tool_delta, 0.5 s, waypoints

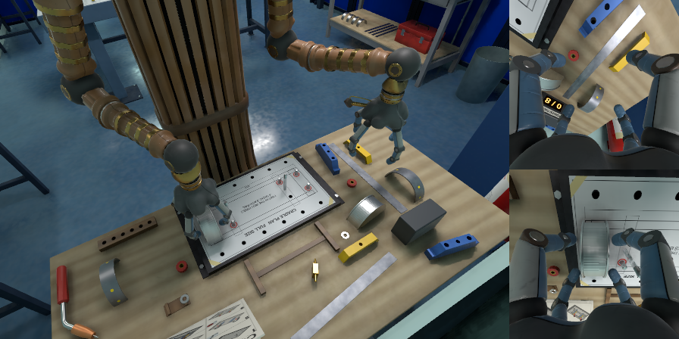R -206 744 461, 0 100 1, 96 0 -27, 93, tips 0 -57 179, 56 1 178, 2 56 178, -55 -2 178. L 356 658 671, 0 100 0, -40 0 92, 146, tips 0 87 179, 79 0 179, 0 -79 179, -79 0 179. Base. Camera 813, -5 75 66, 100 6 0

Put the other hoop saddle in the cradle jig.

R462449442500500519501t500500500i501499500m499502500r498502501 L578391510501500555463t500482500i481500500m500519500r519500500 B500500500
